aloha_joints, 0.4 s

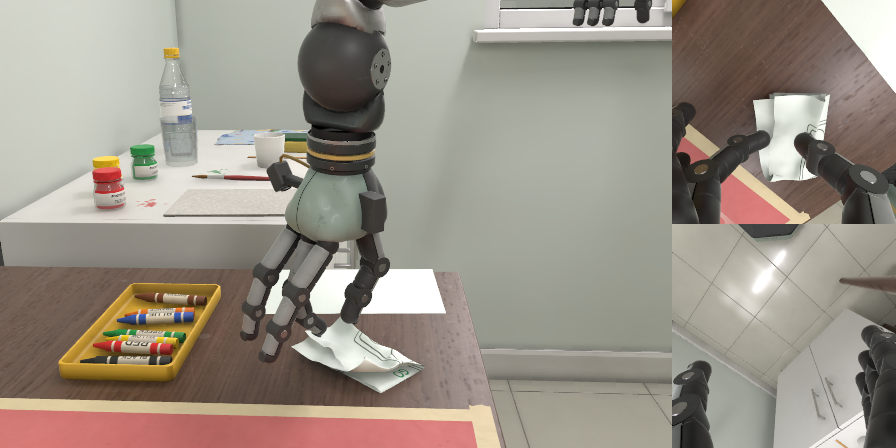R joints 132 -8 -121 69 -72 52 73, 558 51 1076, 0 0 -100, 0 100 0, 126, tips 0 -75 145, 23 74 147, 0 74 147, -23 74 147. L joints 94 74 -106 56 -75 10 161, 475 689 812, 9 -2 -100, -4 -100 1, 20, tips 0 18 145, 23 -80 142, 0 -20 146, -23 -90 139. Torso joints 656. Camera 13 1084 1088, 73 -62 -29, -65 -76 -1
[1.633, 1.289, -1.857, 0.983, -1.308, 0.177, 2.818, 0.16, 0.000, 0.018, 0.145, 0.023, -0.080, 0.142, 0.000, -0.020, 0.146, -0.023, -0.090, 0.139, 2.311, -0.134, -2.120, 1.204, -1.251, 0.909, 1.276, 1.00, 0.000, -0.075, 0.145, 0.023, 0.074, 0.147, 0.000, 0.074, 0.147, -0.023, 0.074, 0.147, 0.656]

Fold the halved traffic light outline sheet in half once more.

[1.581, 1.183, -1.867, 0.799, -1.274, 0.230, 2.825, 0.16, 0.000, 0.018, 0.145, 0.023, -0.088, 0.139, 0.000, -0.020, 0.146, -0.023, -0.090, 0.139, 2.312, -0.132, -2.117, 1.209, -1.252, 0.907, 1.279, 1.00, 0.000, -0.075, 0.145, 0.023, 0.074, 0.147, 0.000, 0.074, 0.147, -0.023, 0.074, 0.147, 0.656]
